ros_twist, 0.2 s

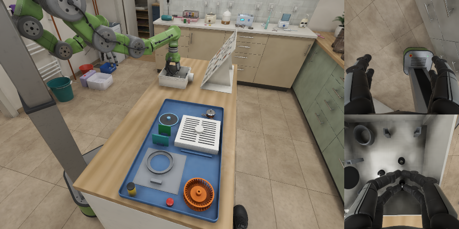R 630 -126 31, -3 -2 -100, -56 83 0, 0, tips 18 -7 144, 18 6 143, -18 10 145, -18 -8 145. L 373 268 56, 0 0 -100, 0 -100 0, 126, tips 18 74 147, 18 -74 147, -18 -74 147, -18 74 147. Base. Camera -90 -942 581, 51 58 -64, 76 -65 1

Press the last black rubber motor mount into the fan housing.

right_twist: {linear: {x: 0.000, y: -0.001, z: -0.021}, angular: {x: 0.00, y: 0.00, z: 0.00}}
right_gripper: {position: 0.006}
right_thumb: {thumb_x: 0.000, thumb_y: -0.039, thumb_z: 0.016}
right_index: {index_x: 0.000, index_y: 0.059, index_z: 0.029}
right_middle: {middle_x: 0.000, middle_y: 0.061, middle_z: 0.028}
right_ring: {ring_x: 0.000, ring_y: -0.066, ring_z: 0.028}
left_twist: {linear: {x: 0.000, y: 0.000, z: 0.000}, angular: {x: 0.00, y: 0.00, z: 0.00}}
left_gripper: {position: 0.126}
left_thumb: {thumb_x: 0.000, thumb_y: 0.000, thumb_z: 0.000}
left_index: {index_x: 0.000, index_y: 0.000, index_z: 0.000}
left_middle: {middle_x: 0.000, middle_y: 0.000, middle_z: 0.000}
left_ring: {ring_x: 0.000, ring_y: 0.000, ring_z: 0.000}
cmd_vel: {linear: {x: 0.000, y: 0.000}, angular: {z: 0.00}}
